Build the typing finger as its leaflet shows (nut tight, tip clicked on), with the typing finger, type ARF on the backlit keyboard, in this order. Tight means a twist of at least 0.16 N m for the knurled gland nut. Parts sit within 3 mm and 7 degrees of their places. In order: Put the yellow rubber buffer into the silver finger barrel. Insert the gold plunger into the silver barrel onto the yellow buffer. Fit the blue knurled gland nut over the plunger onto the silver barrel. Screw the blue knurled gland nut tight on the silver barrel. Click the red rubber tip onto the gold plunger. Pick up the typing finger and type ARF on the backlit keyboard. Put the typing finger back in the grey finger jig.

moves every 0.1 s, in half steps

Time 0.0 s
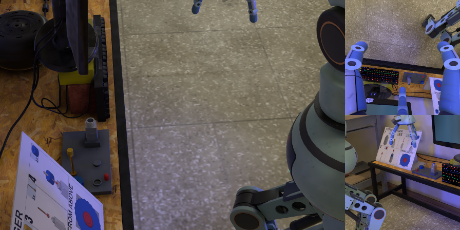C543 R533691556500600500475500403142t500418647i571541647m429541647e550565498

Rt500501500i499500500m501500500
R493506494504496499500t500512500i490494500m510494500
R482516488511492496500
R465530480518484494500t500511499i491495499m509495499
R452544469526476495500t500507499i491495499m509495499
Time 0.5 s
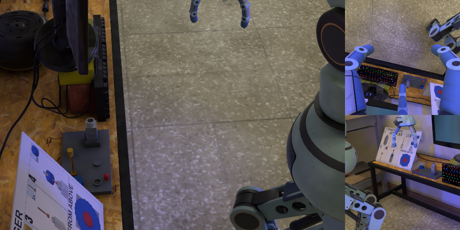C543 R529694553503600507482508402123t500430647i561535647m440535647e548566496

R441556461528474502500t500506500i490495500m510495500
R434562457526472512500t500505500i490494500m510494500
R432564456522474521500t500506500i489494500m511494500
R432566456519476527500t500507500i490494500m510494500
R432568454514478530500t500508500i490494500m510494500
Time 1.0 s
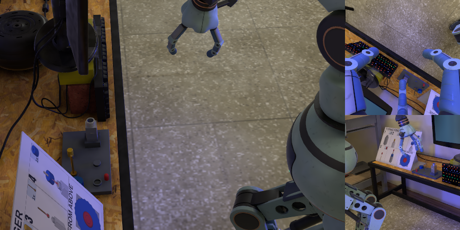C543 R509713542483594529504531405091t500441646i544526647m456526647e536571496

R430568454509480533500t500508500i490494500m510494500
R432566456500484539500t500509500i490494500m510494500
R439562462493488543500t500509500i490494500m510494500
R445558463484492544500t500510500i496497500m504497500
R448554468478494542500t500512500i496498500m504498500
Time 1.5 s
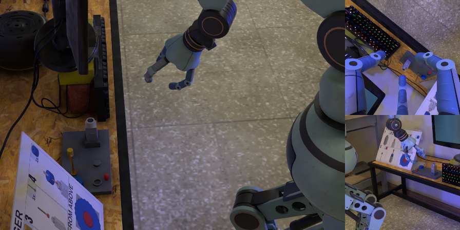C543 R492728532451584523505529404064t500454647i532519647m468519647e523589507

R451550473477496542500t500511500
R457548474475496542500t500506499i489494497m511494497
R458548477473496541500t500504500i499499500m501499500
R456548478473496541500t500508498i491495497m509495497
R452548477477494540500t500501500i504502501m496502501
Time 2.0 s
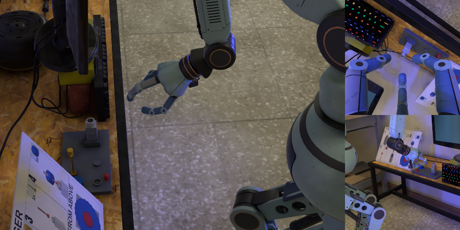C543 R478741523423564502502507400047t500466646i527515646m473515646e517614520

R446550476480494543500t500499501i504502501
R440550477487492542500
R435552480495492540500
R444542486501494535500
R459530489503496525500
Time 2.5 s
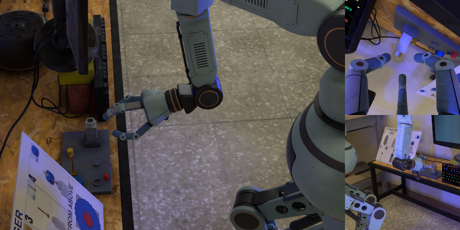C543 R461752516406532490510498400053t500465647i530517646m470517646e511646522

R477518495503498515500
hold
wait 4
R500500502
hold
R500500502
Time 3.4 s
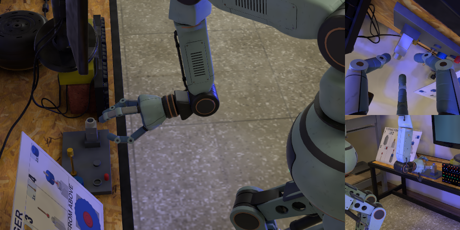C543 R458754516404526490511500401053t500465647i530517646m470517646e510652520

hold
hold
R483508502500498500500
R467518503500494500500
R453520498
R446518494
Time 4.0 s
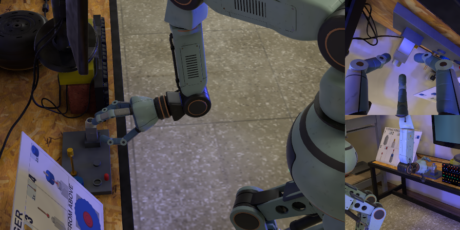C543 R452757516404526487514500401053t500465647i530517647m470517646e509654519

R450516493
R462510496
R482504500
hold
R500500498
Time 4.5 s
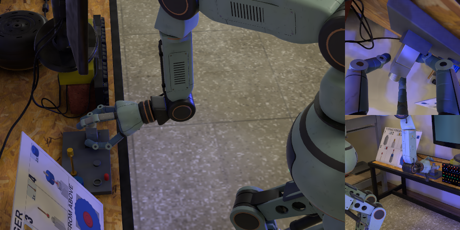C543 R444760515404526487513500401053t500465647i530517647m470517646e506657515

hold
hold
hold
Rt500506499i496498500m504498500
hold
Rt500506500i496498500
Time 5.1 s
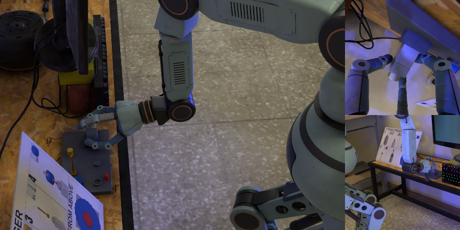C543 R444760515404526487513500401046t500470646i527516646m473515646e506657514

Rt500504500i496498500m504498500
Rt500504500i496498500m504498500
Rt500499500i496498500
Ri496498500m504498500
Ri496498500m504498500
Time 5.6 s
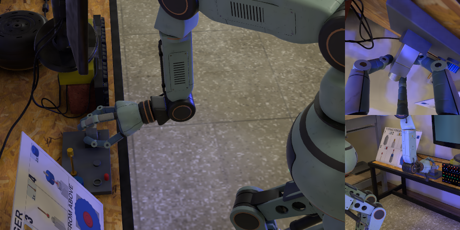C543 R444760515404526487513500401038t500470647i522513647m478513646e506657514

Ri496498500m504498500
Ri496497500m504498500
Ri496497500m504498500
Ri496497500m504498500
Ri501500500m504497500
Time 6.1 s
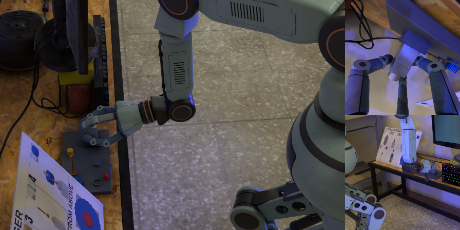C543 R444760515404526487513500401031t500470647i517510647m483510646e506657514

Rm504497500
Rm504497500
Ri501500500m504498500
Rm504498500
Rm504498500
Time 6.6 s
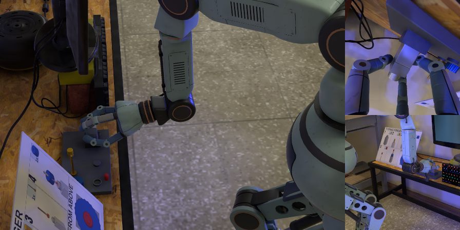C543 R444760515404526487513500401027t500470647i519511647m489506647e506657514

Rm504497500
Rm504497500
Rt500503499i497498498m503498498
Rt500507498i492495496m507496495
Rt500508498i491495496m508496495
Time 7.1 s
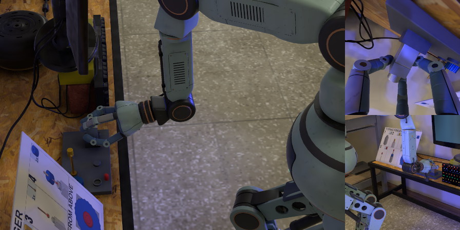C543 R444760515404526487513500401019t500472646i515510645m494504645e506657514

Ri493495497
R506500501500504500500t500506498i495495498m506496497
R516500500500510500500t500507498i495494498m507495496
R527500498500516500500t500509496i494493496m509494494
R539502498500520500500t500512495i493491495m511493492
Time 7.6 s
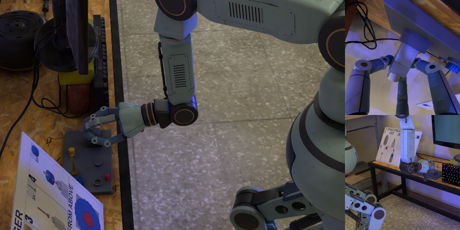C543 R446759515404526495505500400015t500472646i511509644m495503645e505656513

R543500499500524500500t500514494i493491495m513492491
R544500497500524500500t500516494i493490495m514491490
R544500495500524500500m513491490
R544500495500526500500i495490495
R544500493500526500500t500515493
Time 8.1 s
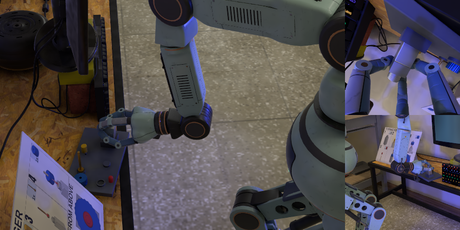C543 R454759515404526514485500401012t500474646i509508644m496502644e502657509

R544500493500524500500
R536502496500520500500i496489495m511493492
R521502498502514500500m509495494
R511502498t500512495i496488495m507497495
Rt500513495i494487494m508497495
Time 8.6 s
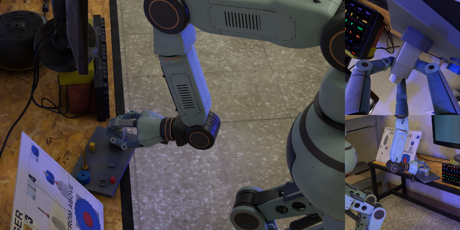C543 R459759515407525528471500404009t500477644i509508643m499498642e500658504

hold
Ri495486494m508498496
hold
R500500500500500500500
Rt499513495i496485494m508499496
R504500499i489491493m511497493
Rt500509497i488491493
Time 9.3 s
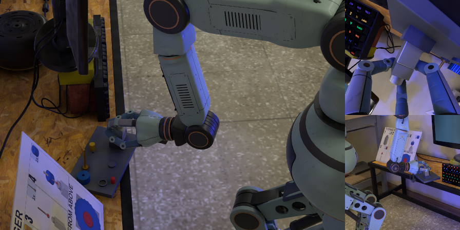C543 R459759516407525528471500404007t500481644i507507643m503495640e500658504

Rt500509497
Rt500505498i495493496m503502498
Rt500494501i510502501m485512505
Rt500484502i523510503m475518506
Rt500483502i525511503m471520506
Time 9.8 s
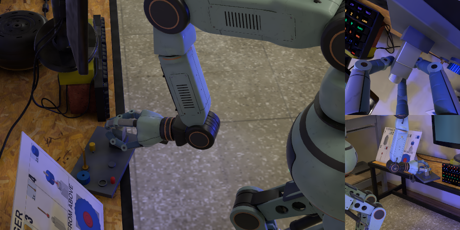C543 R459759516407525528471500404027t500471645i518512645m488507644e500658504

Rt500485502i521509503m475515504
Rt500494501i510504501m485509501
Rt500499500
Rm497502500
R515496495t500501500
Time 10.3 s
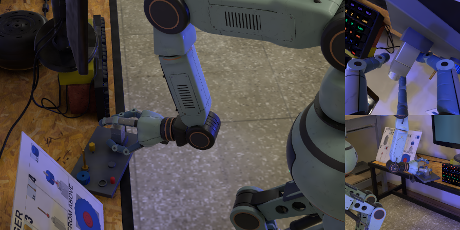C543 R460759515407525528471500404058t500462646i532519646m468518647e500659504

R537490490500502498500
R553482483498500491500
R560472480495498485500
R544468485492496472500
R520468492487492456500
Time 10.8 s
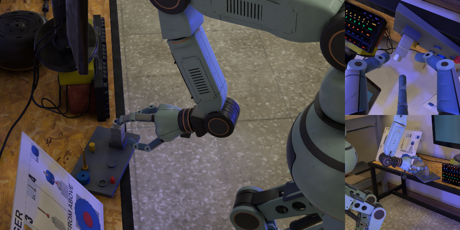C543 R473753511413542525473501404058t500463647i532519646m468518647e500649507

R505466497489488448500
R498464498492484445500
R497466497499482447500
R496470499510482447500
R492476498515482448500
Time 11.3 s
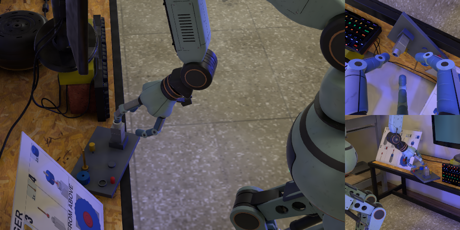C543 R473746511440579515489511401058t500463647i532519646m468518647e504612502

R488480499517482449500
R482486500512484447500
R475490501502488445500
R471492502489492448500
R467494503480496453500
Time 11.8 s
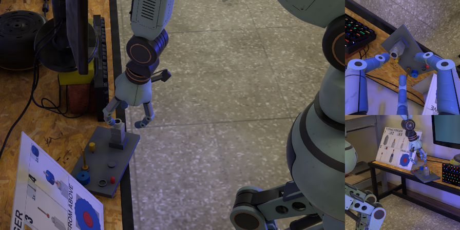C543 R470743510476596513507515401058t500463647i532519646m468518647e505600491

R472496504479498463500
R481498502483498476500
R489500502488498487500
hold
hold
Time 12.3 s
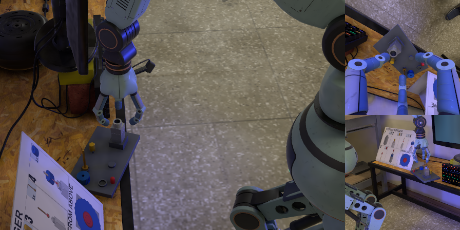C543 R466743511496600500511501401058t500463647i532519646m468518647e504603492

hold
R487504493505500497500t500508500i493496500m507496500
R470510487510498492500t500512500i490494500m511494500
R451530489510498490500t500512500i490494500m511494500
R435550496510498490500t500511500i490494500m510494500
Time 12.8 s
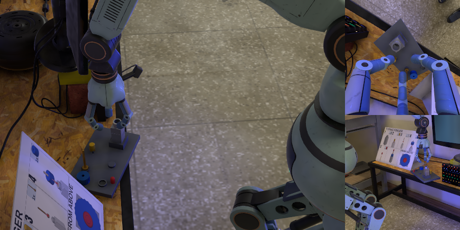C543 R458748509502600507512506401035t500475647i523513647m478513647e500608489

R432562503510498492500t500504499i495497498m505497498
R437560509510498494500t500504500i497498500m504498500
R459550508507498497500t500504499i495497498m506497498
R481538502t500510497i489494496m512493495
R494520501t500502500i499499500m502499500
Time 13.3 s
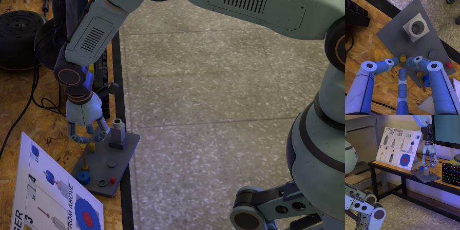C543 R447760510507599512514511402017t500482645i515509645m487508645e493629487

Rt500498501i502501502m496502502
Rt500495502i505503503
hold
R500504500t500498500
R500516502t500499500i501501500
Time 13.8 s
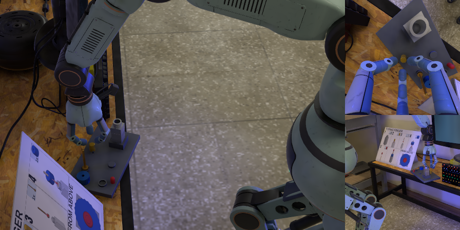C543 R447762510506599512514511402023t500480646i517510646m483510647e493630487

R500530502
R500534502m499500500
R500530500
R500516500
hold
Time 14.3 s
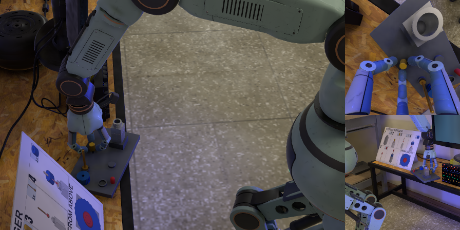C543 R447768511506599512514511402025t500480646i518510646m482510647e492636487

R500500500
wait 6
R500500498t500505500i496498500m505498500
hold
Rt500505500i496498500m505497500
Rt500505500i496497500m505497500
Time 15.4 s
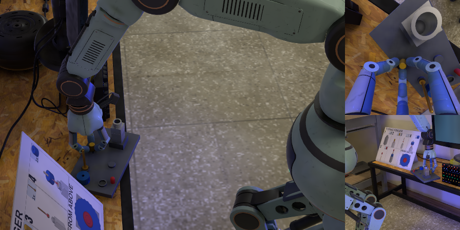C543 R447768510506599512514511402016t500484646i515509647m486508647e492636487

Rt500505500i496497500m505497500
Rt500505500i496497500m505497500
Rt500502499i497498498m503498498
R500500500t500505497i493496496m507496496
Rt500507496i491495494m509495494
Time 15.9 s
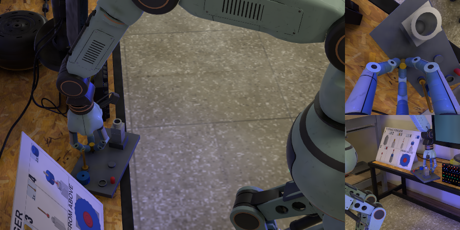C543 R447768510506599512514511402011t500487647i513507647m489506647e492636487

hold
R500490500t500506497i492495496
R502472500
R515454497
R537438492498500502500
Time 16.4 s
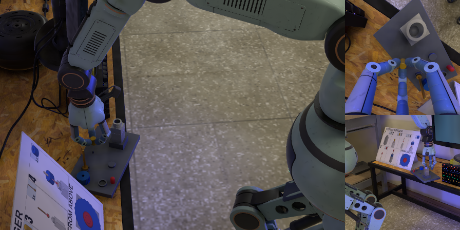C543 R448763510506599512514512402010t500487646i512507646m490506646e493630487

R552428489494500501500
R560424489494500501500
R554436506494500501500
R543456536494500501500
R528480549496500501500m507495496
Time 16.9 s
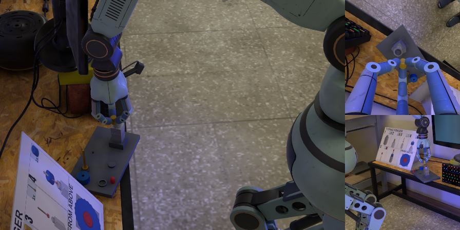C543 R463745513503600507514507401010t500487646i513507647m490506646e500608490

R512502537
R504512519
hold
hold
hold
R500502500
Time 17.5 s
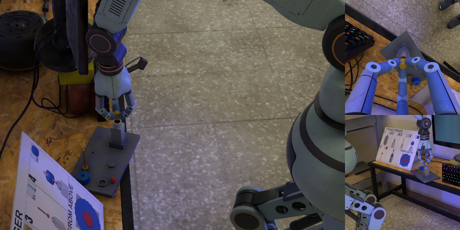C543 R464746517503600507514506401010t500487647i512507646m490506646e501609493

R498506498
R498508498
R498510500
R500510500
R500508500
